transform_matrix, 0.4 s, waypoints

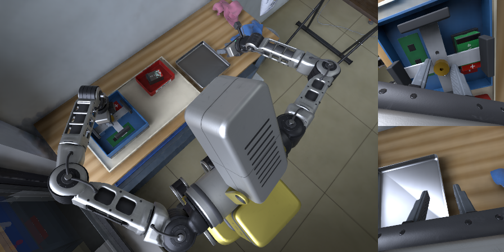R 525 -443 892, 64 5 -77, 9 -100 1, 48. L 535 197 909, 0 0 -100, 90 -43 0, 39. Base. Camera 112 178 1746, 22 -25 -94, -63 -78 6
right matrix: 0.762 0.087 0.641 0.525 0.071 -0.996 0.051 -0.443 0.643 0.006 -0.766 0.892; gripper: 0.048
left matrix: 0.427 0.904 -0.001 0.535 0.904 -0.427 0.000 0.197 -0.001 0.000 -1.000 0.909; gripper: 0.039
base: 0.000 0.000 0.000

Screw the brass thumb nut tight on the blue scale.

right matrix: 0.762 0.087 0.641 0.524 0.071 -0.996 0.051 -0.444 0.643 0.006 -0.766 0.892
left matrix: 0.421 0.907 -0.001 0.535 0.907 -0.421 0.001 0.197 0.001 -0.001 -1.000 0.909; gripper: 0.000
